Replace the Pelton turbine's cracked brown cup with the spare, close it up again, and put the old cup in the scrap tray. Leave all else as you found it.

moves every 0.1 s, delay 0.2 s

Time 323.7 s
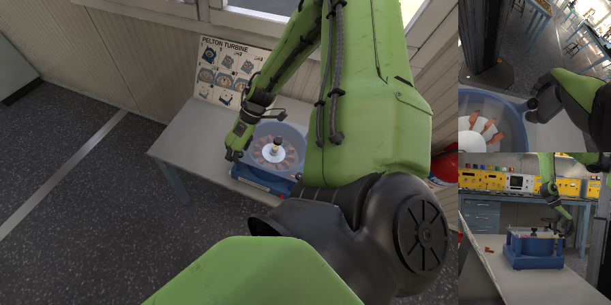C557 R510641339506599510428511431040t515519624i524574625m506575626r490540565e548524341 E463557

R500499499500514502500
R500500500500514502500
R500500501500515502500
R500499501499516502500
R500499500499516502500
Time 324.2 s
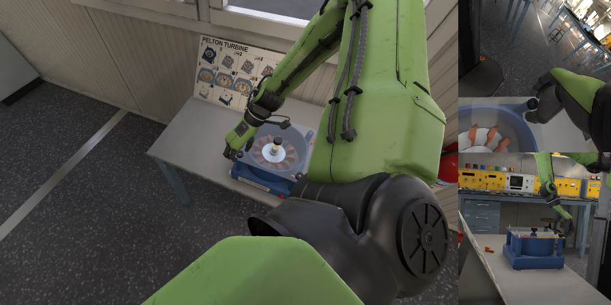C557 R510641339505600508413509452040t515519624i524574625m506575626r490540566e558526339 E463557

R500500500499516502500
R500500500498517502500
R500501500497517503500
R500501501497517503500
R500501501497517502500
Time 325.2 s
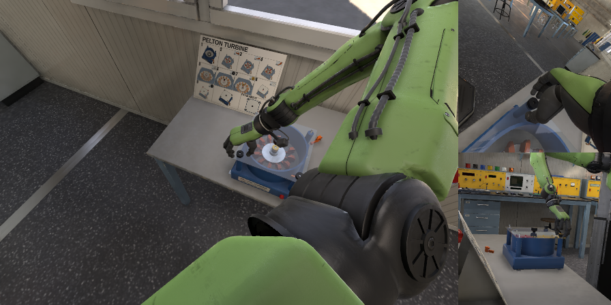C557 R510642340500600499401500513040t515519624i524574625m506575626r490540566e577535331 E463557

R499499500502517499500
R500498500501518500500
R500498500498518500500
R500498500496517501500
R500498500496516500500
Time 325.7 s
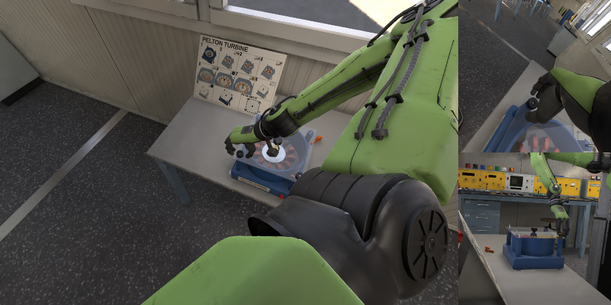C557 R509641340500600499410500544040t515519624i524574625m506575626r490540566e581537329 E463557

R500498501496517498500
R499499501496516497500
R499500500497516496500
R499501500499516495500
R499501500500515495500
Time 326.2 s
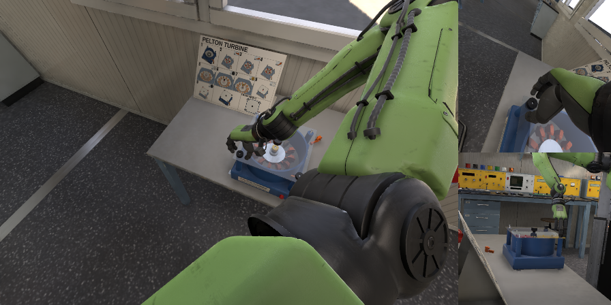C557 R509641340502600492428507569040t515519624i524574625m506575626r490540566e572533334 E463557

R498501500502514496500
R499501499503514498500
R499501499503514499500
R500501499504513500500
R500500499504512501500
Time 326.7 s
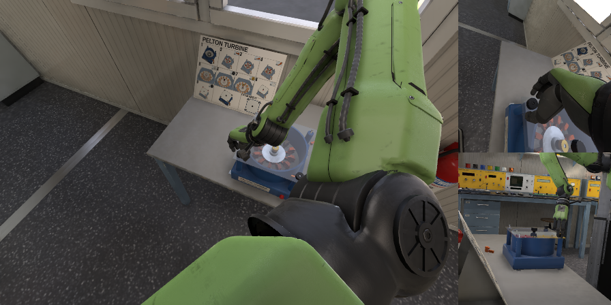C557 R509642340505600494449508586040t515519624i524574625m506575626r490540566e553528341 E463557

hold
hold
R500500500500500500500
Rt500505500i500496501m500494500
hold
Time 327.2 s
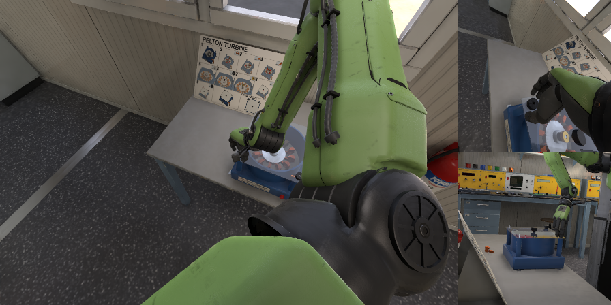C557 R509642340504600497459505591040t515519624i524574625m506575626r490540566e547528343 E463557

Rt500505500i500496500m500494500
Rt500504500i500493500m500494500
Rt500504500m500494500
Rt500504500i500494500m500494500
Rt500505500i500493500m500494500
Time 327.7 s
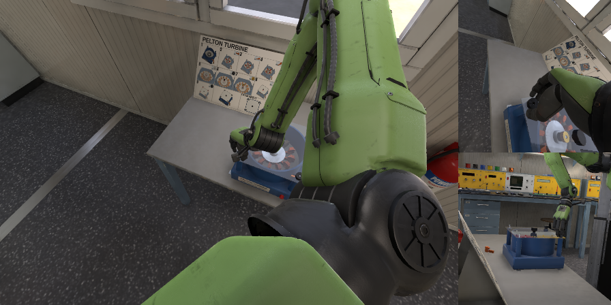C557 R509642340504600497459505591024t515526624i524565626m506565626r490540566e546528343 E463557

Rt499500500i500494500m500499500
R500500500499498499500t500505499i499497499m500497498
R500500500498493499500t501514496i498494497m500493496r500500498
R500500500497489499500t502522493i498491496m500490495r500500497
R501500500496487500500t502519494i499491497m500491497
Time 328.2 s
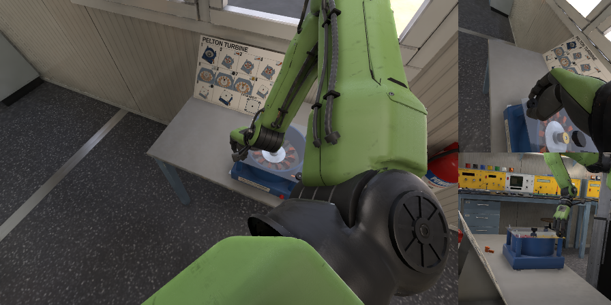C557 R509642340505600496455506589020t515527625i524562626m506562625r490540565e549528342 E463557

R501499500496486501500r500500497
R501498500497485502500t500519494i498490497m500491497r500500497
R501498500498485503500t499520493i498489496m499491496
R501498499500485505500r500500497
R501499499502484505500
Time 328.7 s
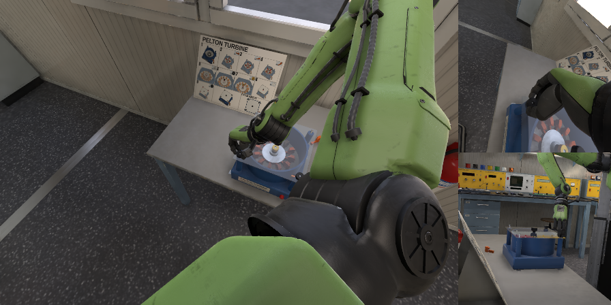C557 R509642340505599491433510574018t517529624i524563626m506561625r490540560e566530336 E463557

R500499499503484505500r500501497
R500499499504483503500
R499500499505483502500
R499501499504483500500t497518494i497487495m501490495r500501499
R499501499503483499500
